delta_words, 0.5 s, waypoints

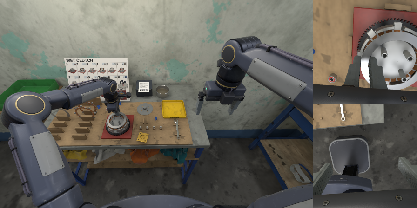R 212 385 339, 0 100 0, 100 0 1, 110. L -228 629 541, 0 99 12, 1 12 -99, 13. Base. Camera 723, 0 72 70, 100 0 0

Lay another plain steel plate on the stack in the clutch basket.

R right 0 L left 1 down 10 tipnear 1 close 6
